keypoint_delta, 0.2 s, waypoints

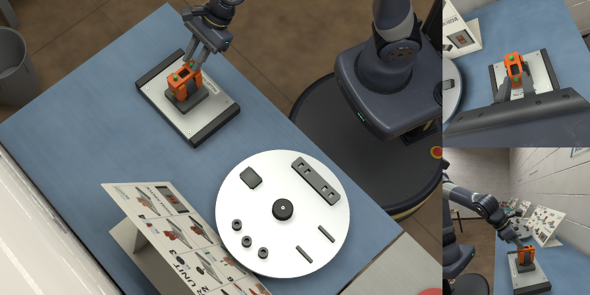R -105 1367 819, -45 80 -39, -66 -1 75, 24. Base. Camera 1482, -2 92 40, 100 2 0

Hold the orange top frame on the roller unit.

R508481508527499468473499528 B500499500
